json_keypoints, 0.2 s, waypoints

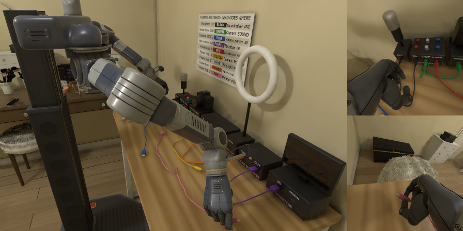R 406 -554 41, 24 -15 -96, -51 -86 0, 1, tips 17 34 106, 18 57 108, 7 45 63, -10 43 56, -22 42 51. L 447 343 102, 11 -29 -95, -76 -64 11, 9, tips 17 -29 107, 18 -64 108, 6 -44 74, -10 -40 66, -21 -39 59. Base. Camera 131 -900 567, 27 87 -43, 96 -29 0
{"right": {"points": [376.7, -536.4, 155.8, 411.5, -544.6, 40.8, 400.5, -563.1, 40.8], "thumb": [17.2, 34.3, 106.1], "index": [18.5, 56.6, 107.9], "middle": [6.7, 45.1, 62.8], "ring": [-10.2, 43.2, 55.7], "little": [-21.7, 41.7, 51.1]}, "left": {"points": [433.8, 377.6, 215.8, 435.7, 333.3, 103.4, 458.0, 352.1, 100.2], "thumb": [17.4, -29.5, 106.5], "index": [18.0, -63.9, 108.2], "middle": [6.1, -43.6, 74.3], "ring": [-10.0, -40.5, 65.9], "little": [-21.3, -39.4, 59.3]}, "base": [0.0, 0.0, 0.000]}

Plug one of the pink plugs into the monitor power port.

{"right": {"points": [402.0, -547.2, 153.1, 438.3, -550.9, 38.3, 430.9, -569.5, 38.3], "thumb": [18.3, 39.4, 103.9], "index": [20.0, 50.1, 103.9], "middle": [6.8, 44.3, 63.0], "ring": [-10.5, 43.1, 55.6], "little": [-21.2, 41.7, 51.2]}, "left": {"points": [433.8, 378.1, 215.1, 435.5, 333.7, 102.7, 458.1, 352.7, 99.4], "thumb": [17.3, -29.7, 106.5], "index": [18.0, -63.7, 108.2], "middle": [6.1, -43.3, 74.1], "ring": [-10.0, -40.1, 65.4], "little": [-21.2, -39.3, 59.1]}, "base": [0.3, -0.2, 0.000]}
